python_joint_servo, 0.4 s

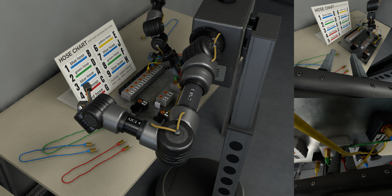R joints 79 18 -120 118 -61 6 6, 248 -148 68, -51 0 -86, 1 -100 0, 13. L joints 128 101 -123 111 -58 44 -133, 385 436 329, 30 -81 -50, -94 -34 0, 40. Torso joints 873. Base. Camera -114 1291 1232, 26 -70 -67, -93 -36 1
right.servo_j([1.373, 0.322, -2.094, 2.064, -1.067, 0.102, 0.098])
right.gripper.move(0.013)
left.servo_j([2.243, 1.762, -2.143, 1.935, -1.004, 0.764, -2.318])
left.gripper.move(0.040)
torso.move(0.873)
base.move(0.000, 0.000, 0.000)

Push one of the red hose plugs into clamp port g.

right.servo_j([1.357, 0.315, -2.104, 2.041, -1.066, 0.081, 0.085])
right.gripper.move(0.000)
left.servo_j([2.243, 1.758, -2.147, 1.934, -0.999, 0.763, -2.315])
